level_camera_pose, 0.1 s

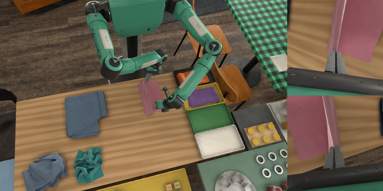R 64 1203 667, -37 86 -36, -86 -46 -22, 3. L 120 1207 458, -49 86 15, 86 45 22, 3. Base. Camera 1293, 3 91 41, 100 -3 0
R516801417463586464414454478003 L530802364451586515586545522003 B500500500

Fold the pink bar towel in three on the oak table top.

R520803418458583463417449479003 L533804365446583513584551521003
